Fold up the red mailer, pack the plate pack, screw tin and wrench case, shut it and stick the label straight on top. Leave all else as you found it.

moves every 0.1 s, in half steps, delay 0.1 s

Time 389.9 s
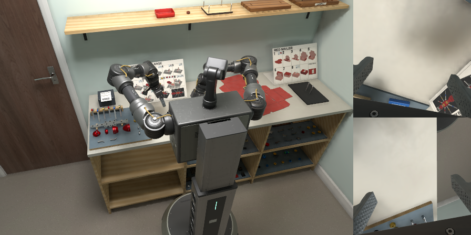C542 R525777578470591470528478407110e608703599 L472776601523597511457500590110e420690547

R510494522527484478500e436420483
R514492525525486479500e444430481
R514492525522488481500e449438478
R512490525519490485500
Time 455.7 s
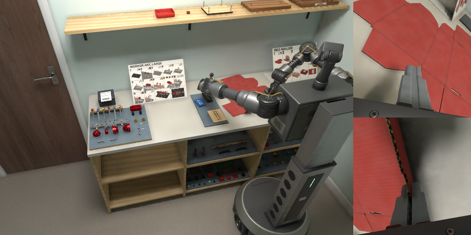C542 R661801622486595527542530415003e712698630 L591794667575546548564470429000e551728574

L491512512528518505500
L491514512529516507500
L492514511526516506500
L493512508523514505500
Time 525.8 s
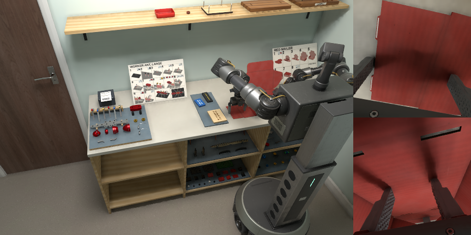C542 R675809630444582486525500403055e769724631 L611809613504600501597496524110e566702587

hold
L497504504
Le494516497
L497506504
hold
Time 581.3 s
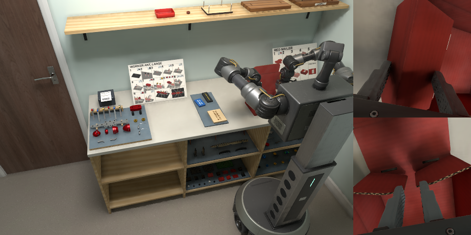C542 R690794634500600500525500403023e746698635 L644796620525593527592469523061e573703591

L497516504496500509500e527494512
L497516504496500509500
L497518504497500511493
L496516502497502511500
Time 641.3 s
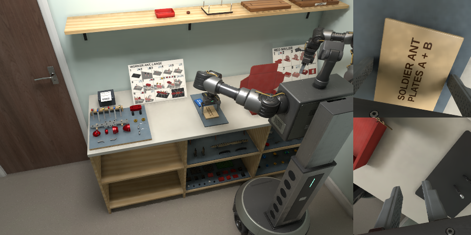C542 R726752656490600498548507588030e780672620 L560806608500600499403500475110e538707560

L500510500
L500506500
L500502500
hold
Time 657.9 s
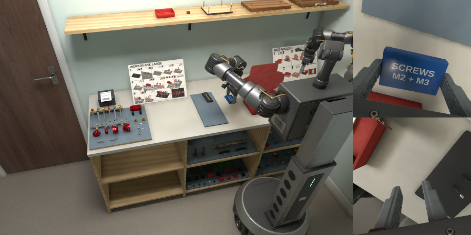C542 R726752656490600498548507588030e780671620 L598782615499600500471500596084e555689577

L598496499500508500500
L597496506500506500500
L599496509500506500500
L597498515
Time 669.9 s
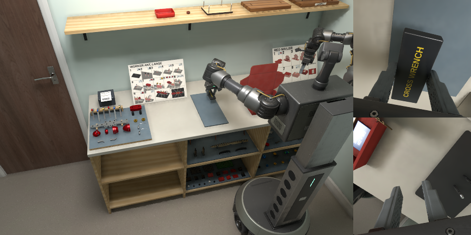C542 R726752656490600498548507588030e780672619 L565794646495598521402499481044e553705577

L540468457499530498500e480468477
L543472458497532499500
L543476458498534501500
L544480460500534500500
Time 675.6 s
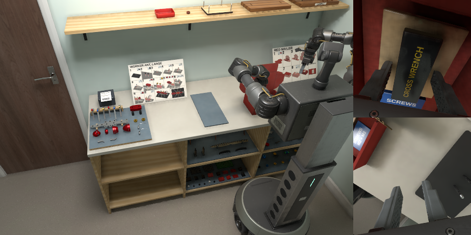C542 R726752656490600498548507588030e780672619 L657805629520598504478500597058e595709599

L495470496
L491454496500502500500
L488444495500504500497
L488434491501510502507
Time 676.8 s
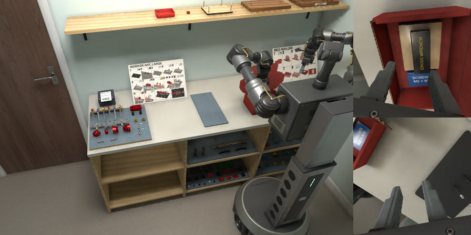C542 R726752656490600498548507588030e780672619 L650774621514599503512496599049e589683593

L482460487503538505500
L483466489503538505500e499460482
L483470494503538505500
L482476496502536504500
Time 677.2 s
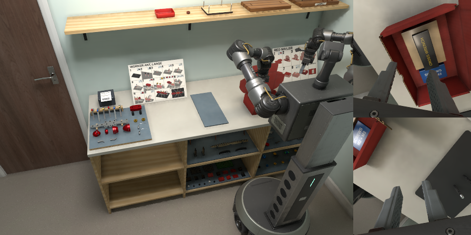C542 R726752656490600498548507588030e780672619 L646765618510599502542494591045e588672589

L483480498502536504496
R496500500500498500500 L481480499502538504500
R494500501500496500500 L481478499501538502500
R489498501500492500500 L481478499503538501500
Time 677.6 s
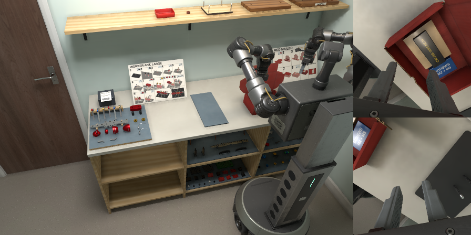C542 R726752657490600498547507588030e779672620 L642760618508600501565494576041e586668586

R488496502500490500500 L482478501504538503500
R483496502500488500500 L480478502502538504500
R481498503498486501500 L481480499501536502496e498476483
R481498506498486501500 L481480499503538501500
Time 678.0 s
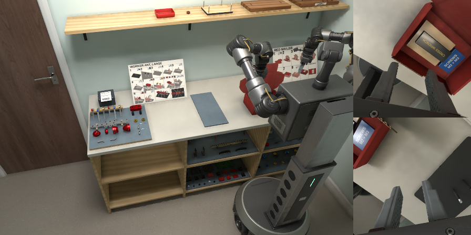C542 R724751657491600497541507591030e777671620 L639756618507600501581494558041e585665584

R482496505500486500500 L482482496504534503500
L488488500501522502500
hold
hold
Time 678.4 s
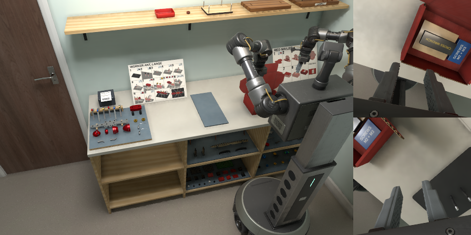C542 R720751658491599496533507594030e773671622 L635753618506600501593494537037e584661581

R501500502
R498500501500498500500 L499500498500502500500
R491498500499494498500 L493494499503514501500
R485498502499488498500 L486486503503528501500
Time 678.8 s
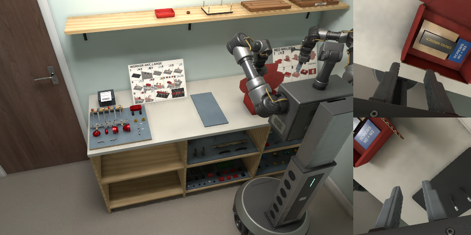C542 R720751658491599496532507594030e773671622 L635753618506600500593494536037e584661581

R481496503500486500500 L482484508503536501500
R482496505498486501500 L481488511500538500495
R482498505498486501500 L482490512500538500500
R480500504500486500500 L484490516502538499500
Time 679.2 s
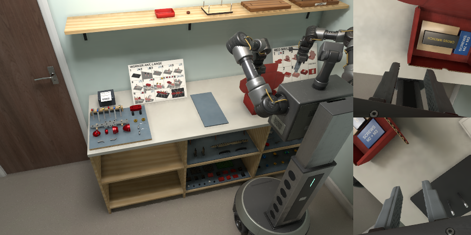C542 R717750659491599494523508597030e768670623 L632750619506600501599494513037e583659579

R479498503500486500500 L482490517502538499500
R478496505500486500500 L482490517500538500500
R480496504500486500500 L483492519500538500500
R481498503498484501500 L484494520500538500500e512490498
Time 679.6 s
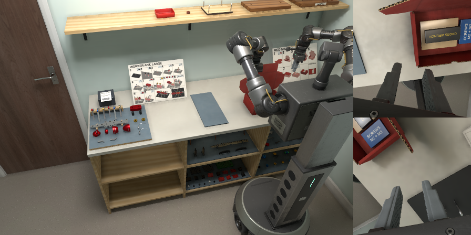C542 R712750660492599493512508599030e762669624 L628748623506600499598494482032e584657578

R480498504498484501500 L487494521502538499500
R480498504499486498500 L487492518502538499500
R480496504499486498500 L485492518501538497500
R481496503500486500500 L482492517499538498500
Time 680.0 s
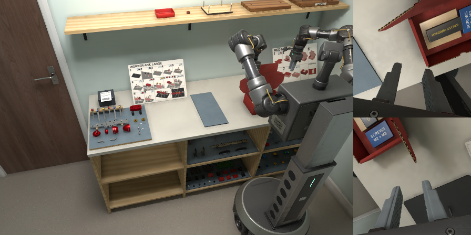C542 R708749661493599491502509600030e757668625 L625747627507600498591493459032e586656578

R481498503500486500500 L484494520500538500500
R484502504500488500500 L486494524502538499500
R484504504500488500500 L487496526501538497500e508510510
R483504502498488501500 L485498527501536497500
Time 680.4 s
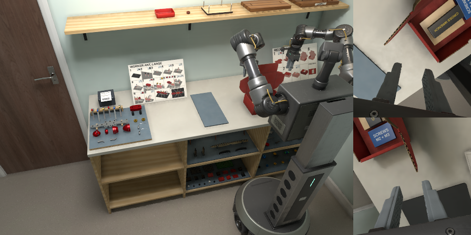C542 R704749662494599490493510599030e752668625 L622745631507600496576492435032e589655578

R483502502498486501500 L484504529501538497500e511516517
R484502504500486500500 L487506530501538497500e512520521
R484504504500488500500 L491510530500536496500
R484506504500490500500 L493514529500532496500e513530523
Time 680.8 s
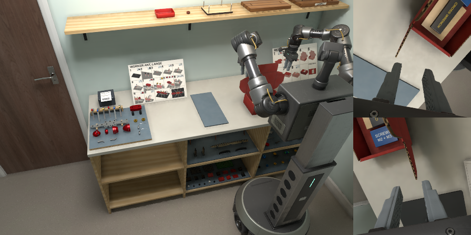C542 R701750663495599489483510598030e747668626 L619746637508600494555491417032e591658582

R488510500500492500500 L493516524501528497500
R492516498 L495518519499522498500e510532522
R496516497500498500500 L497522511499514498500
R502514499 L502528504
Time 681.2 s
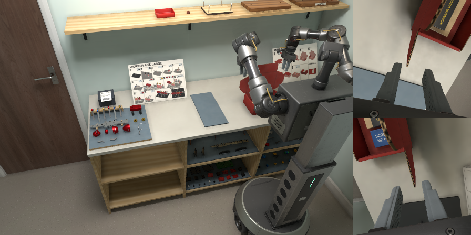C542 R698753663496599488477510597030e744670627 L617749642509599492536489407032e593666587

R502508499 L500518500
hold
hold
hold
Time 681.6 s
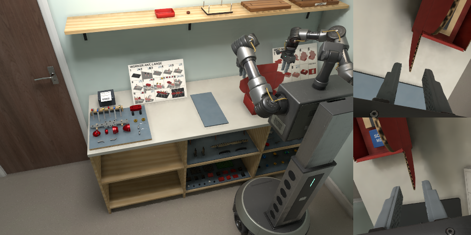C542 R698754663496599488477510597030e744670627 L617753643509599491534489407032e593667588

hold
hold
L500500500
R502500499
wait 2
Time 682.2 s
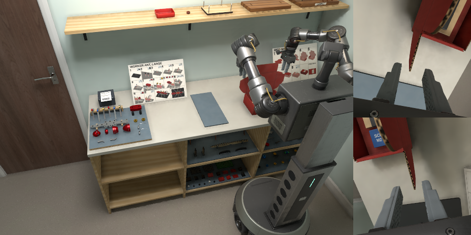C542 R699754663496599488477510597030e745670627 L617752643509599492534489407032e593667588

hold
R499508498 L499510498
R499516498500500500496 L500518496500500500494
R498526496 L502528495
R495532496500500500490 L504532495500500500488
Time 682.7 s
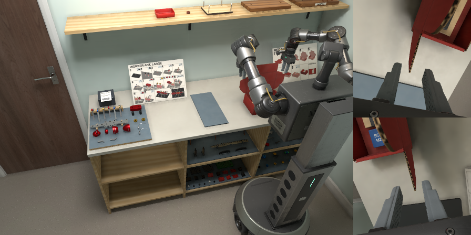C542 R699756662496599488477510597030e745671628 L617754642509599492534489407032e592668588

R498536496 L504536495
R501534497500500500492 L505532497500500500492
R501528497 L504528498
R501520497 L504520498
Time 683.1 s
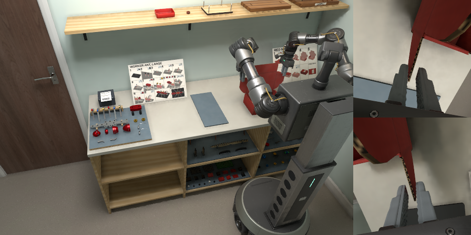C542 R698764662496599488477511597012e746676630 L618762641509599491534489407012e590673590

hold
hold
L499500498
R500500500500500500488 L499500498500500500488
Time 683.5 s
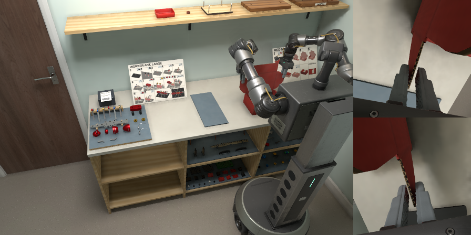C542 R698765662496599488477511597012e746677630 L619764641509599491534489407012e590673590

R500500500 L500500500
hold
hold
hold
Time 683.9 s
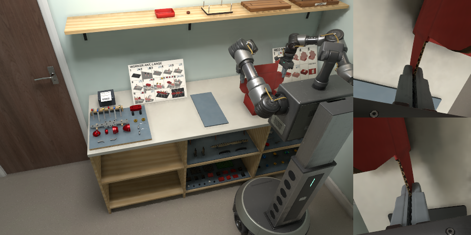C542 R698765662496599488477511597002e746677630 L618764641509599492534489407003e590674590

hold
R500498496500506500500 L503498496501494502500
R501498493502512499500 L504498491501488502500
R500498488504520498500 L505498488501482502500
R498498485504526498500 L507498487501478502500
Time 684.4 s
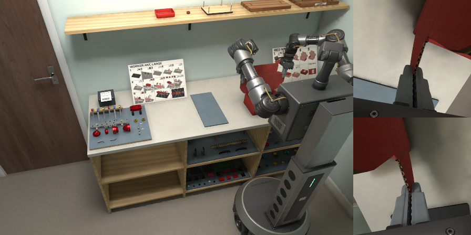C542 R699765661496599489483510598002e747677630 L619764640509599493540490409003e589673590

R499498482504530498500 L508500486501474502500
R498498480504532498500 L510500485502470504500
R497498479504536498500 L511500483502468504500
R497498479504536498500 L512500484501466502500
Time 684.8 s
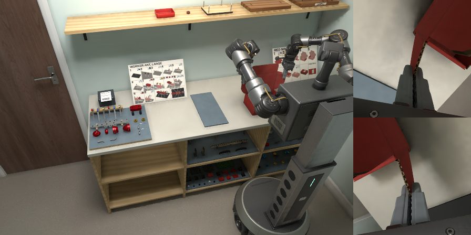C542 R699765657495600493505507600002e751678630 L620764638507600497558493419003e585673588

R497498479504538498500 L513502486501466502500
R495498478504538498500 L513502486501464502500
R493498479504538498500e508496498 L515502485502464504500
R491500480504538498500 L515504485501464502500
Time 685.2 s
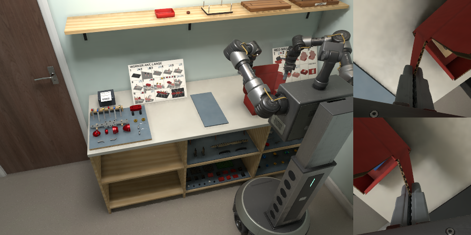C542 R698765653495600497532504595002e755678630 L623764635506600500577496436003e583674588

R490500482504538500500 L516504487501466502500
R490500482503540501500 L517504489501464502500
R489502483502538499500 L517502489501464502500
R489502483502538499500e489490497 L517502489503466501500
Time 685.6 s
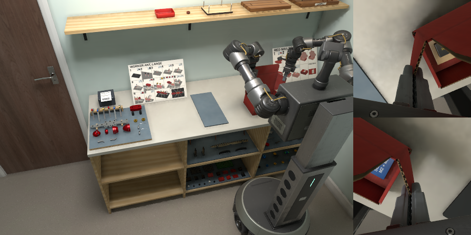C542 R697765649495600501557502582002e756678629 L626764632504600504591498458003e582675588

R489502483504538500500e485480494 L518502490503466501500
R489502483504538500500 L517502493503466501500
R487502484502538499500 L518502495503464501500
R488504486503538501500 L516502496503464501500
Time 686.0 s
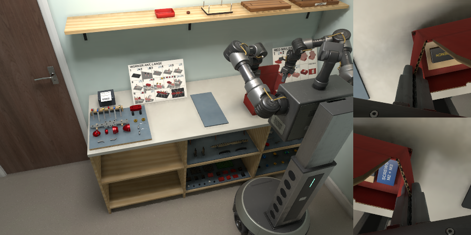C542 R694765646496600506580500561002e753677629 L629764630501600507599500485003e583676589

R486504487503538501500 L516502496503464501500
R485504490503538501500 L514502497502464499500
R485502490503538501500 L514502497502464499500
R485502490503538501500e475486496 L512502498502466499500e514498504
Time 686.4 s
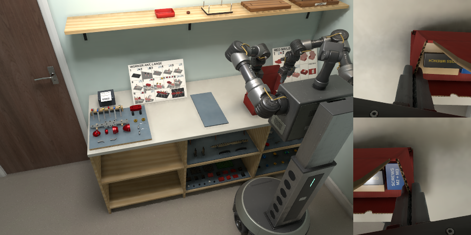C542 R691766643497600509593499536002e750677630 L633764630499600510599500511003e586677590

R484502493503536501500e470476491 L513502499502466499500e519488501
R485502494503534501500 L513502499502468499500e523484501
R488502495503530501500 L513502502502472499500
R491502496503524501500 L511502503502476499500
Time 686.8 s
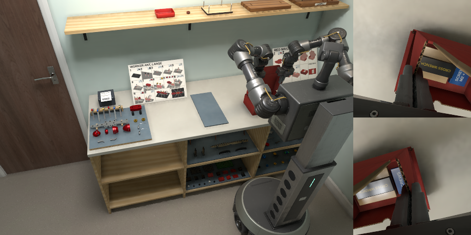C542 R688766642498599511599500515002e746674629 L635765630497599511595500530003e589675590

R494500497502516499500 L508502502
R499500498
hold
hold
R502502499503500501500 L499504498503498501500
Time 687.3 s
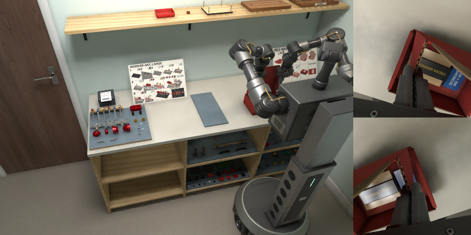C542 R687766642499599512600500506002e744675629 L637765630496599511592499538003e591675591

R502502495507500501500 L500506496507498501500
R502502492510502501500 L501506493510500501500
R501504493510502501500 L501508493510500501500
R502504495511500503500 L501508493511500503500
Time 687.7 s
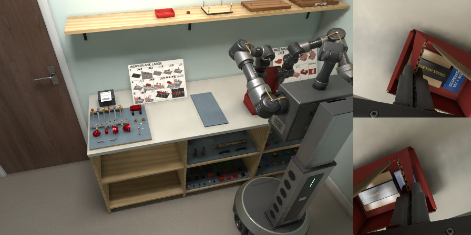C542 R687767641498599516600501506002e745674629 L637765629495599516592498538003e590675591

R502506495513500502500 L502510495513500502500
R501506497513500502500 L501512497514500504500
R500508500515500503500 L500512500515498503500
R498510501516500505500 L499514503518498504500
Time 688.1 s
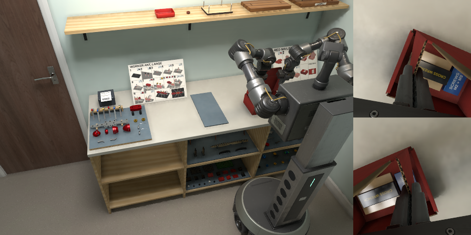C542 R688768639496597525600502507002e745675629 L637767628494597524593497538003e590675591

R499510503515502503500 L497514504515500503500
R497510504514502504500 L498514505515500503500
R497510506513500502500e484500500 L497514506515500503500
R497510506513500502500 L498514508514500504500
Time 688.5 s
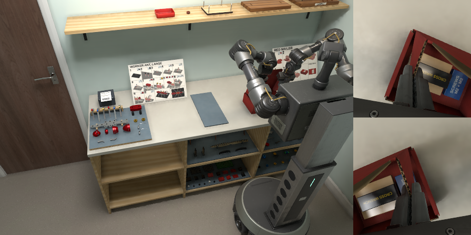C542 R687770640493593536600505507002e743676630 L637769628491593535593495538003e591676592

R498508508513500502500 L497514511513500502500
R498508508511500503500 L497512511513500502500e512504505
R498508508511500503500 L499512510511500503500
R498508508510500501500 L499512510511500503500
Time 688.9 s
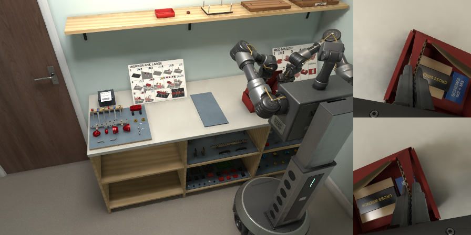C542 R687772642491589545600506508002e740677630 L637771630489589544593493537003e594677593

R498508508510500501500 L499512510513500502500
R498506508510500501500 L497512511512500500500
R498506508510500501500 L497510511510500501500
R498506508508500502500 L499510510511500503500
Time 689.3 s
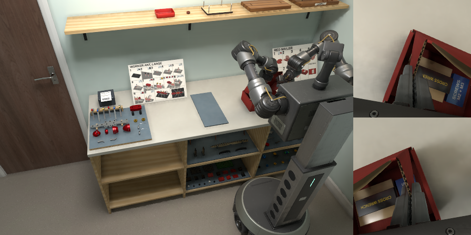C542 R686774644490585552599507508002e736679631 L636773632488585552593491536003e596679594

R498508508509500504500 L500512509511500503500
R499508507509500504500 L500512509511500503500
R497508506508500502500 L499510510510500501500
R497506506510500501500e476498497 L498510508510500501500
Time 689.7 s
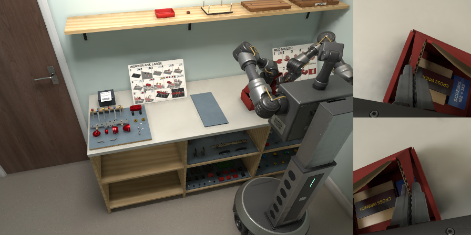C542 R686776646488581558599509509002e734681631 L636775634486581557593491536003e598681595

R497506506510500501500e472494495 L498512508510500501500
R498508508510500501500e472494495 L499510507510500501500
R499508507508500502500 L499510510510500501500
R499508507508502502500 L499510510510500501500
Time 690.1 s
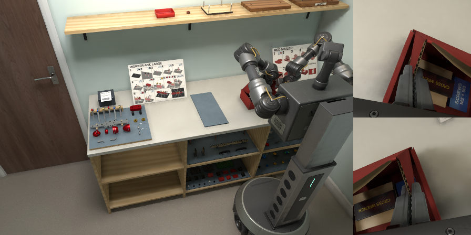C542 R686778647487576564599509509002e728682631 L636777635485576563593490535003e601684596

R498508505510500501500 L499510510511500503500
R498510505510500501500e469508497 L498512508511500503500
R498510505510500501500 L498512508510500501500e526508506
R498508505508500502500e467506493 L497510506510500501500
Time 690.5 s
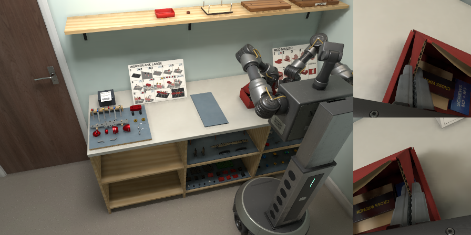C542 R685780649486571569599510510002e722684630 L635779637484571568593489534003e605686598

R498508505508500502500 L498510505510500501500
R498508505508500502500e460506490 L498512505511500503500e534508504
R500508504508500502500 L498512505510500501500
R501506502505500502500 L500508504505500502500e524504503
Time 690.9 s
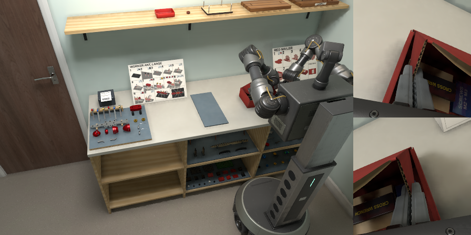C542 R685781650485566573599511511002e716685629 L635780638483567573593488533003e610687598

R500502500
hold
hold
R503500501501496497500 L496502500499504503500
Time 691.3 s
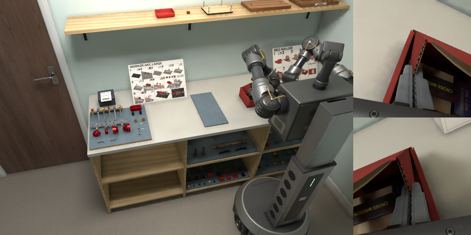C542 R685782650484565575599511511002e713686629 L635781638482565574594488533003e613687599

R505500502502492492500 L493502499499508507500
R508500502503488489500 L490502499497510511500
R507500501503488489500 L490502499497512511515
R505500502502492492500 L493502499498508508512
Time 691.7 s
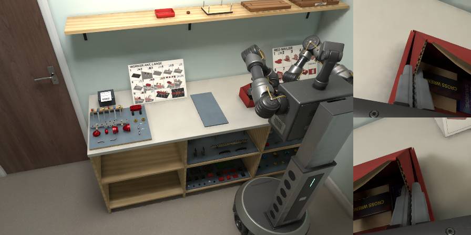C542 R686782650483564575598505517002e715686629 L634781638483564574596494528003e612687599

R503500501502496495500 L495500498498504505500
Re495496496 L499492489
L502482478
L504474470500500496500
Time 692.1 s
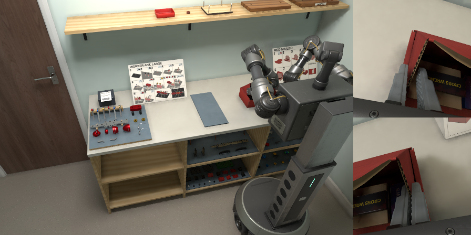C542 R687782650484564575598501520002e715686629 L633780636483565574597498525015e612685598

L502468467498500492505
L496470468493500488500
L490472474491502480500
L484478479488502475500
